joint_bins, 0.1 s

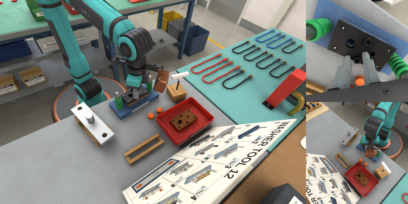R joints -18 -14 117 0 77 -29, 489 141 74, 1 -1 -100, -74 67 -1, 21. Camera 892 -63 575, -51 37 -77, 52 85 6

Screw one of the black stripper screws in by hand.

128 128 128 128 128 128 40
